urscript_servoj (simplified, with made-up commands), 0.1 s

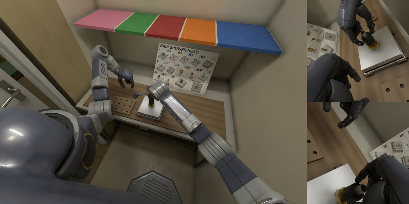R joints -25 52 -44 59 15 -66 30, 513 219 123, 3 1 -100, 82 57 3, 21, tips 14 23 125, 16 74 126, 7 45 70, -10 41 62, -22 40 56. L joints 34 54 -1 53 39 -112 -93, 528 385 155, 0 0 -100, -31 95 0, 20, tips 15 -22 124, 15 -72 125, 6 -43 74, -10 -40 66, -21 -39 60. Torso joints 655. Camera 103 31 689, 56 23 -80, 39 -92 0
right: servoj([-0.4351, 0.9099, -0.7709, 1.0316, 0.2630, -1.1444, 0.5171])
right: rq_move(198)
right: set_thumb([0.014, 0.023, 0.125])
right: set_index([0.016, 0.074, 0.126])
right: set_middle([0.007, 0.045, 0.070])
right: set_ring([-0.010, 0.041, 0.062])
right: set_little([-0.022, 0.040, 0.056])
left: servoj([0.5974, 0.9351, -0.0090, 0.9176, 0.6868, -1.9609, -1.6155])
left: rq_move(202)
left: set_thumb([0.015, -0.022, 0.124])
left: set_index([0.015, -0.072, 0.125])
left: set_middle([0.006, -0.043, 0.074])
left: set_ring([-0.010, -0.040, 0.066])
left: set_little([-0.021, -0.039, 0.060])
set_torso([0.655])

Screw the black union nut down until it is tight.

right: rq_move(223)
right: set_thumb([-0.004, 0.030, 0.124])
right: set_index([0.033, 0.066, 0.126])
right: set_middle([0.007, 0.045, 0.069])
right: set_little([-0.021, 0.041, 0.056])
left: rq_move(203)
left: set_index([0.015, -0.071, 0.125])
left: set_ring([-0.010, -0.040, 0.067])
left: set_little([-0.021, -0.039, 0.059])
